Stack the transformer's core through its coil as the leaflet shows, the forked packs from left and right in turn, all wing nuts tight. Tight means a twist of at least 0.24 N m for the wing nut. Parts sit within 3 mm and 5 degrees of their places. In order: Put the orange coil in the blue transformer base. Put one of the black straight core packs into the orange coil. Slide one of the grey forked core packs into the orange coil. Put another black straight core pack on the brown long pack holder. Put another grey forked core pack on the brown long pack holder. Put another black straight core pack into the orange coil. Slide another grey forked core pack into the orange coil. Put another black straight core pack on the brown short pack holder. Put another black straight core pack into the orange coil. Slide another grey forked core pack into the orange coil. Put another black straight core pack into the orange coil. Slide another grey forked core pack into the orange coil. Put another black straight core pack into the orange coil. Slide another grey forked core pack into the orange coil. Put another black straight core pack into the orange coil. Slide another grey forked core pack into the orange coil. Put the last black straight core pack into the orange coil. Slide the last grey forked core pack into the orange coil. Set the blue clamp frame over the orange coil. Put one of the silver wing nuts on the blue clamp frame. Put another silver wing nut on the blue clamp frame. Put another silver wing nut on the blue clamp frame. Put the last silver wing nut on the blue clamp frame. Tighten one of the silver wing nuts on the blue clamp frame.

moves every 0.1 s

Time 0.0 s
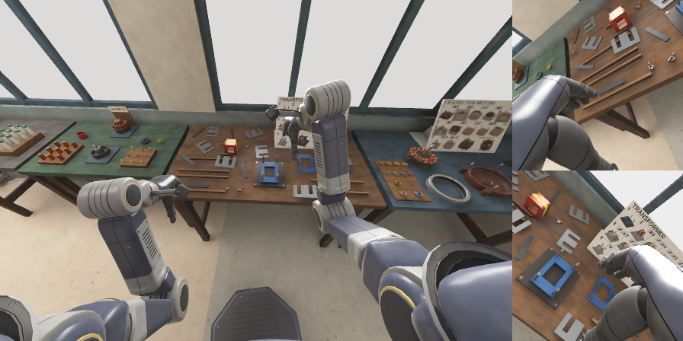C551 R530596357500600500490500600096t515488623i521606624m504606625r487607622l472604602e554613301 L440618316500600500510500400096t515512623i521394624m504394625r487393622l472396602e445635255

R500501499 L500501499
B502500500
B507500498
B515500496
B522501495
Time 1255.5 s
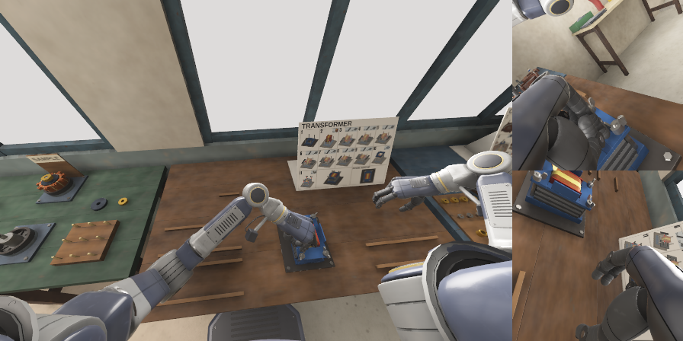C550 R614627323501600499403501526060t515509624i524584625m506585625r490540566l479539560e619592250 L538638293530593477417537541000t521457580i518459622m506456575r490460566l478461560e446625273

L510502492500509499500
hold
hold
hold
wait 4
L504502495
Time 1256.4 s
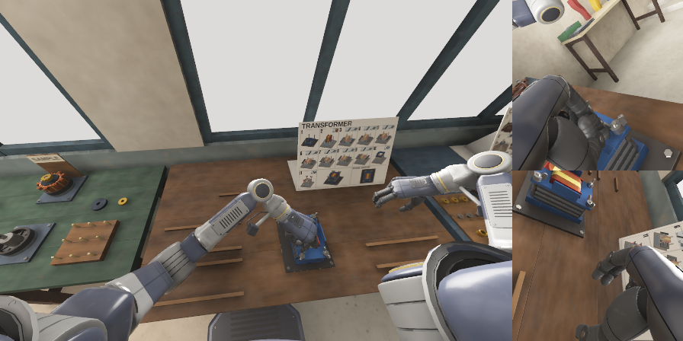C550 R614627323500600499403501526060t515509624i524584625m506585625r490540566l479539560e619592249 L539638292528593475420537547000t521457580i519460621m506456575r490460566l478461560e448623276

L500502499
L498502501i493461506
L497501503
L499496503
L502490501i495469502
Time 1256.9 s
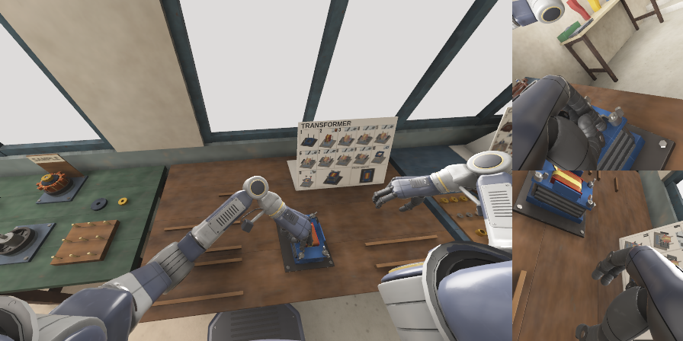C550 R613630324500600500403500526060t515509624i524584625m506585625r490540566l479539560e618595251 L534641296528593475420537548000t521456580i516445626m506456575r490460566l478461560e445626278

L504486498
L502487496500499500500i499496500
L500491500500493500500i502518498
L499497503500487500500i503522498
L500501503500484500500i502515498
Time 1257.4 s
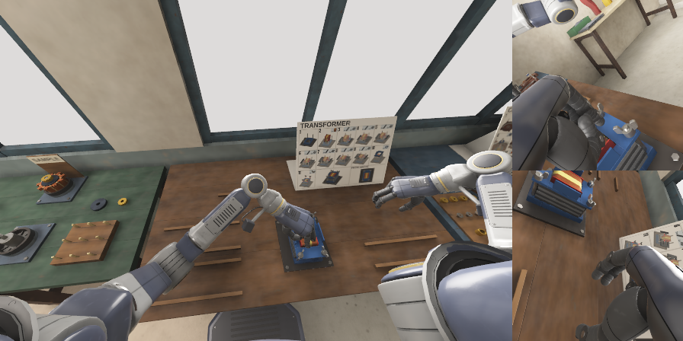C550 R613630325500600500403500526060t515509624i524584625m506585625r490540566l479539560e617595251 L535636297530593478416537539000t521456580i516442627m506456575r490460566l478461560e443627277

L502501503500483500500i502509498
L502501503500483500500i501507498
L502501502500483500500
L502501502500483500500
L502501502500483500500
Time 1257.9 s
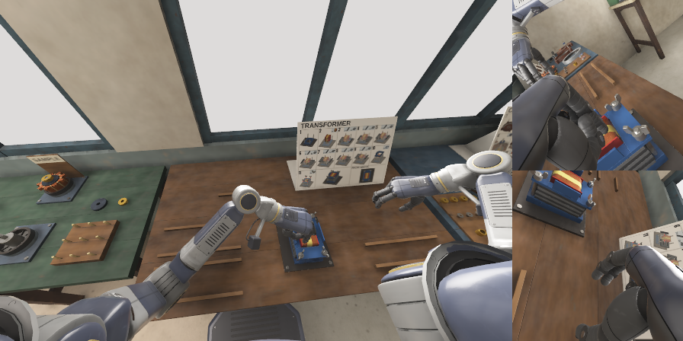C550 R613630325500600500403500526060t515509624i524584625m506585625r490540566l479539560e617595251 L537636299536593488408537510000t521456580i517452625m506456575r490460566l478461560e442632266

L502501503500483500500
L502501503501483500500
L502501503501483501500
L502500503500483501500
L502500503500483500500
